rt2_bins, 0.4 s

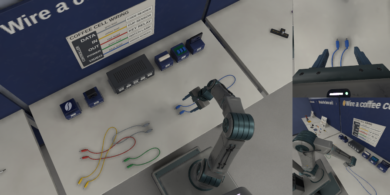R 422 -122 103, 16 46 -88, 98 5 20, 70. Base. Camera 120 313 1441, 32 -17 -93, -49 -87 -1

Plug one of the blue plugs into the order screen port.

0 116 138 110 129 87 129 171 128 128 128
